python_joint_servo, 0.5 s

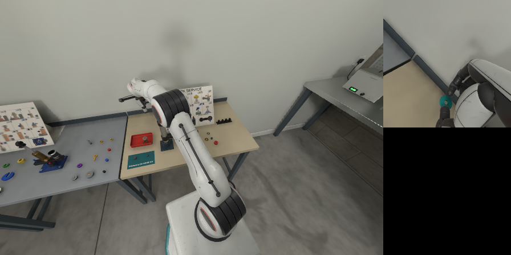R joints -13 45 67 -29 39 12, 852 158 893, 1 -8 -100, 100 3 1, 14, tips 24 41 155, 25 89 156, 9 64 89, -15 61 80, -31 59 73. Torso joints 455. Base. Head -23 48. Camera 16 127 1520, 62 -26 -74, -39 -92 0
arm.servo_j([-0.229, 0.781, 1.164, -0.513, 0.682, 0.214])
arm.gripper.move(0.014)
arm.move_thumb(0.024, 0.041, 0.155)
arm.move_index(0.025, 0.089, 0.156)
arm.move_middle(0.009, 0.064, 0.089)
arm.move_ring(-0.015, 0.061, 0.080)
arm.move_little(-0.031, 0.059, 0.073)
torso.move(0.455)
base.move(0.000, 0.000, 0.000)
head.move(-0.398, 0.830)

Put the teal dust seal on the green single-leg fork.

arm.servo_j([-0.222, 0.706, 0.975, -0.483, 0.979, -0.010])
arm.gripper.move(0.000)
arm.move_thumb(0.025, 0.046, 0.153)
arm.move_index(0.026, 0.085, 0.155)
arm.move_ring(-0.015, 0.061, 0.079)
arm.move_little(-0.030, 0.058, 0.073)
